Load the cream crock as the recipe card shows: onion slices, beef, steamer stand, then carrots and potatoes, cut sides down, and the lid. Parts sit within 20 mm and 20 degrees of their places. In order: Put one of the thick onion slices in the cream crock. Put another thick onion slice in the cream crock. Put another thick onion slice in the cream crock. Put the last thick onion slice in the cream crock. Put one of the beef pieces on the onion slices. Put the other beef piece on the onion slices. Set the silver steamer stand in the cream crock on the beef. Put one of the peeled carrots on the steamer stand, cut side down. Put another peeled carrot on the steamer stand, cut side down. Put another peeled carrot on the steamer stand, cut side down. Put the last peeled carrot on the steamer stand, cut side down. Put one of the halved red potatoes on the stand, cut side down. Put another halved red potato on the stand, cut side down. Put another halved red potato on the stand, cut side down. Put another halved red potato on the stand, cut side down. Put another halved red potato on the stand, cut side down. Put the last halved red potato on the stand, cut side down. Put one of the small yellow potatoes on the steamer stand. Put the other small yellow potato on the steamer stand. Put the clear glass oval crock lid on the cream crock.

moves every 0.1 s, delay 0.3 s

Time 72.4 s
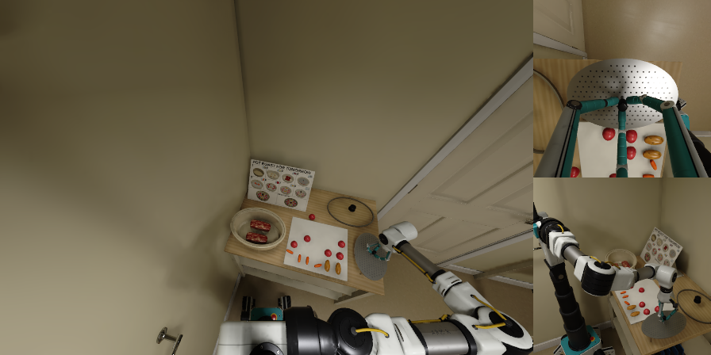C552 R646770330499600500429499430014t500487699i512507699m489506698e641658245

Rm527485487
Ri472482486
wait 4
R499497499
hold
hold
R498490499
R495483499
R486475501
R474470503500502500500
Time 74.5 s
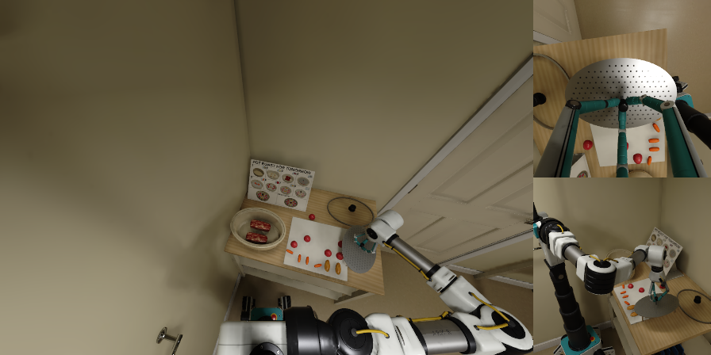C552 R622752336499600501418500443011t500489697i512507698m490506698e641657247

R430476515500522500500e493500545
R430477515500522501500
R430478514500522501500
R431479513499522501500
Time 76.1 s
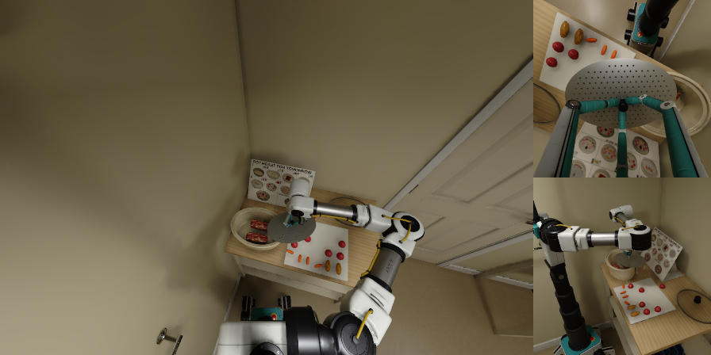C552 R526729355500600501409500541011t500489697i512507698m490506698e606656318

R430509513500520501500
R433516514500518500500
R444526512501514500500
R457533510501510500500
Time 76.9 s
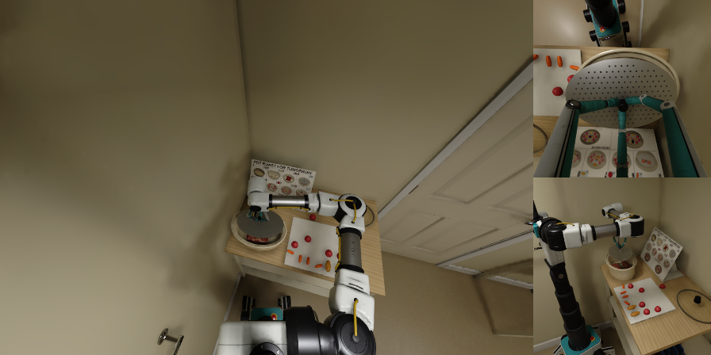C553 R488741363501600501431500572011t500489697i512507698m490506698e573663336

R499546499
R499538498
R500529498t501527488i458475474
R500520499
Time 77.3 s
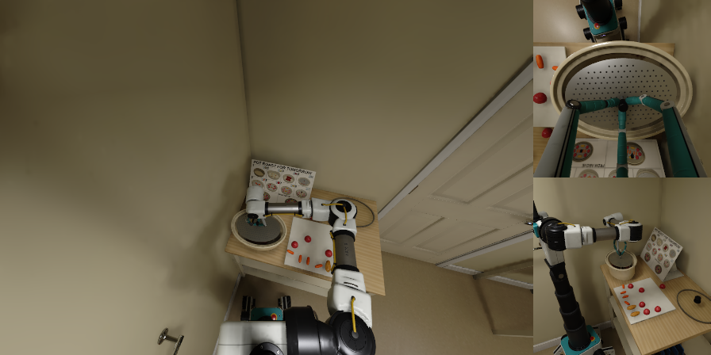C553 R486757363501600501431500572011t500489697i512507698m490506698e571670336

hold
hold
R499500499
hold
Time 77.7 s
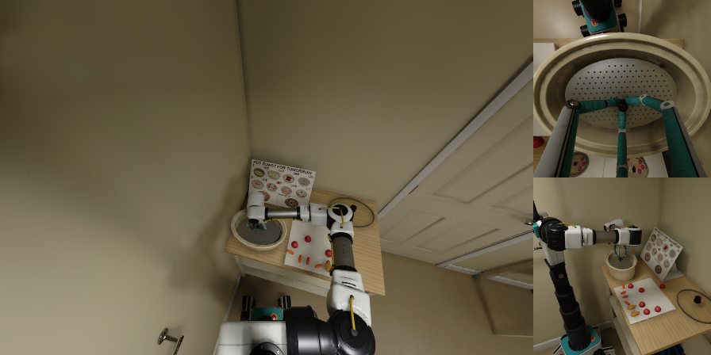C553 R487768363500600501431499572011t500489697i512507698m490506698e570677335

hold
hold
hold
hold
R499499498
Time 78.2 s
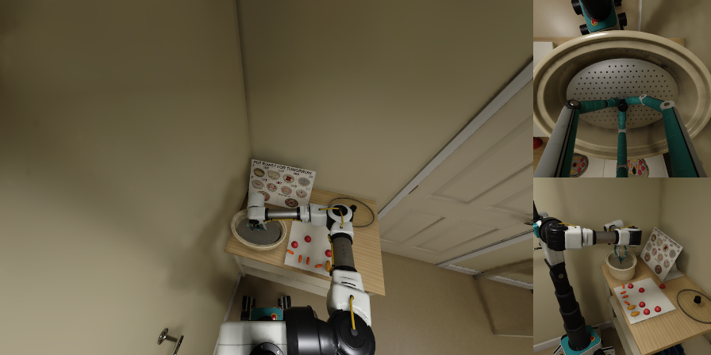C553 R487768364500600502431499572011t500489697i512507698m490506698e570677335

R499500498
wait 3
R499500499t501521492i467481482m531484484
Rt500507498i488493496m511494496
R500501499t500499500i501500500m499500500
Rt500499500i501501500m499501500
Rt500499500i501501500m499501500
R500498499t500498500i501501500m499501500
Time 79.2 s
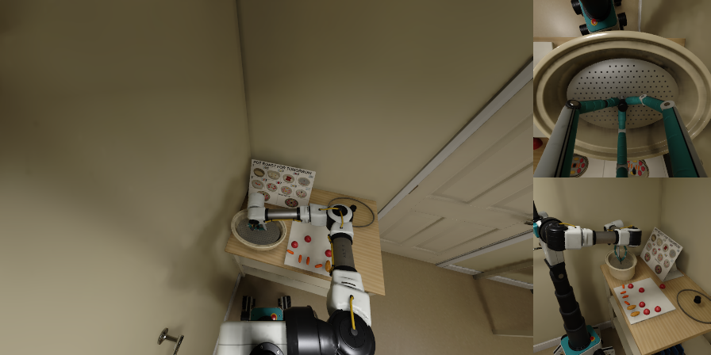C552 R487768364500600502431499572014t500488698i513507699m489506698e570677335

R499490499t500494500i504502500m494503500
R499479498t500492501i507504500m492504501
R502465497t500493501
R507456494500499500500t500496501m497502501e514475501
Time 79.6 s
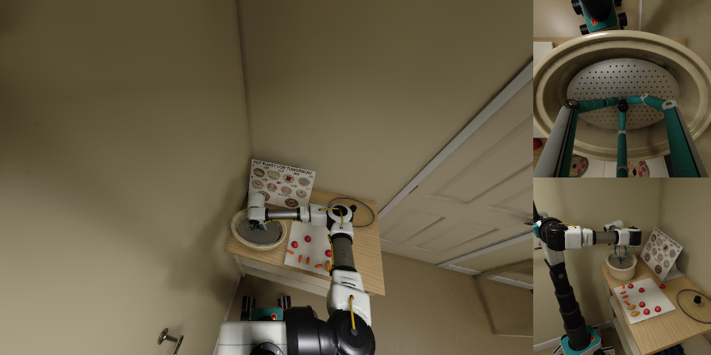C552 R487769363500600502431499572018t500485698i515509699m487507698e570678335

R520455488500496500500t500498500m498501500e526473497
R534464479500493499500t500498500m499501500e538477491
R548477472500491499500e551485483
R556489467500489500500e558491476
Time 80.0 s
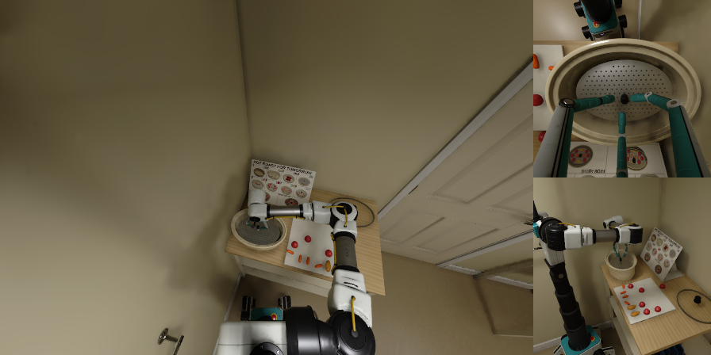C553 R489756362500600502430499571035t500477699i521513699m480511699e575670335

R560500465499488500500
R561507464499488500500
R560513464499488499500
R558517464500487499500
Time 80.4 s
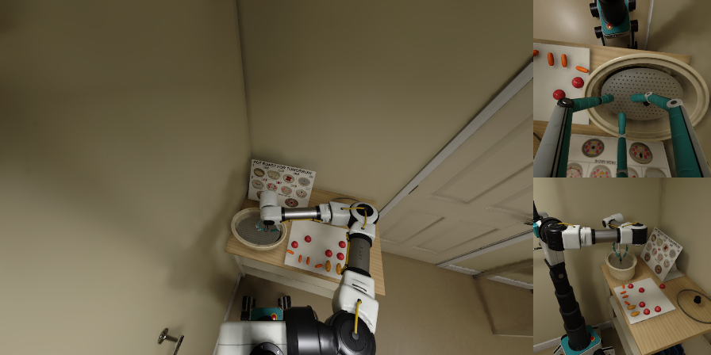C552 R504750354500600503423498564036t500476699i522513699m479512699e588667330

R557521465500487499500
R556525465499487499500
R555529466499488500500e546506449
R554533465499488500500e543505447
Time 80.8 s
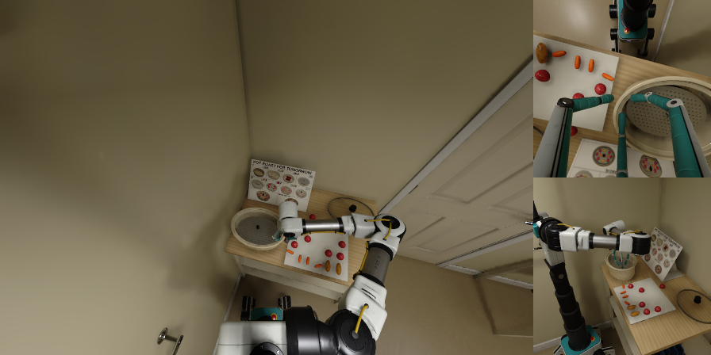C552 R527756341500600503414499551036t500475699i521513699m479512699e611668315

R552537466500488500500e538505447
R548540467500488499500
R539544473500490499500
R529545480500493499500
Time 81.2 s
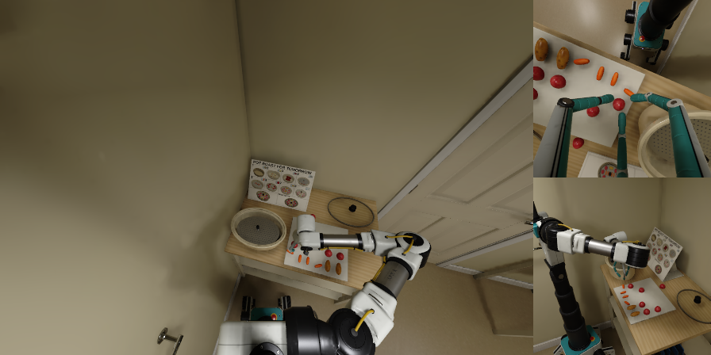C552 R545767331499600502408499538036t500475699i521513699m479512699e624670298

R517540488
R508530495
R501517498
R499508499
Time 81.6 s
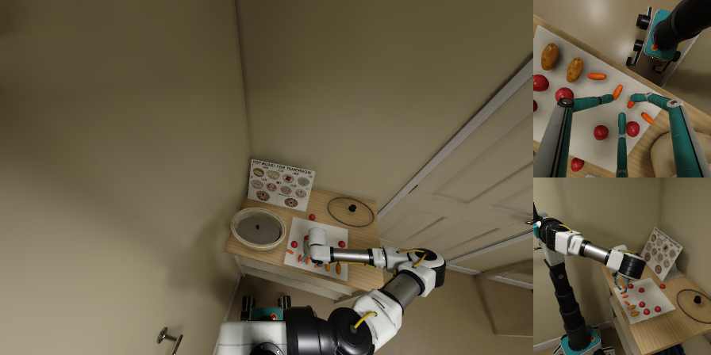C552 R556781324500600501404499529036t500475699i522513699m479512699e629674288

hold
hold
hold
R499505500t500497500i502501500m497502500
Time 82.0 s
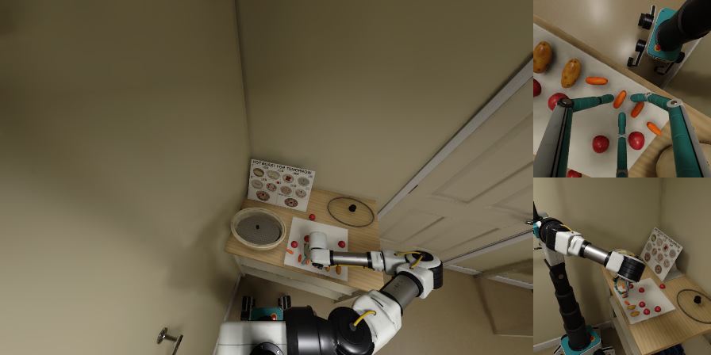C552 R557786323500600501404500529036t500475699i522513699m479512699e629676288

R499511500
R499515500
R500514500
R499509499
hold
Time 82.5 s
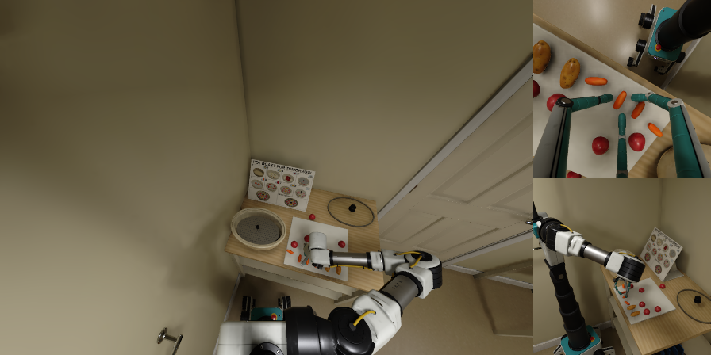C552 R557788324500600502404500529041t500473699i523514699m477514699e628678289

hold
R499499499
hold
hold
